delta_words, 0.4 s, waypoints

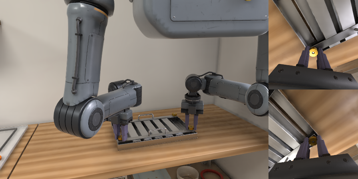R 253 406 831, 0 100 0, 96 0 -27, 25. L -68 408 754, 0 100 0, 89 0 -45, 26. Base. Camera 458, -1 26 97, 100 3 0

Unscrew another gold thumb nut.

R left 1 away 1 ccw 47 open 14 L up 1 ccw 47 open 14 B500500500
